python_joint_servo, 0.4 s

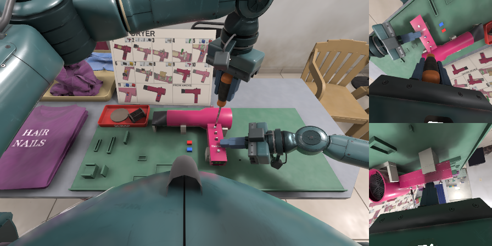R joints 44 74 -78 125 122 -20 -69, 354 -124 93, 24 86 -46, -96 27 0, 0. L joints 101 -4 -88 75 100 -93 36, 425 -106 236, 1 -1 -100, 69 72 0, 29. Torso joints 408. Base. Head 0 52. Camera 104 0 509, 62 0 -78, 0 -100 0
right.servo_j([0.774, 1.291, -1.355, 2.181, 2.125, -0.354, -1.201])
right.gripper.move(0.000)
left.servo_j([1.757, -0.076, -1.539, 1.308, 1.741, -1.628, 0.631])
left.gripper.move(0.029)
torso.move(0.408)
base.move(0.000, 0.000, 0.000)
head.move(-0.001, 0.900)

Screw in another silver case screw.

right.servo_j([0.782, 1.290, -1.364, 2.180, 2.109, -0.358, -1.182])
left.servo_j([1.809, -0.073, -1.600, 1.304, 1.810, -1.588, 1.579])
left.gripper.move(0.000)
torso.move(0.406)
